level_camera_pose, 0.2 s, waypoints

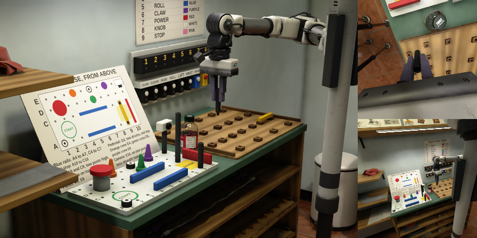R 124 384 1631, 0 100 0, -81 0 59, 15. Base. Camera 568, 0 27 96, 100 -1 0
R531596658500600500419500559015 B500500500

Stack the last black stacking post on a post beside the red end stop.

R526594644500600500419500559000
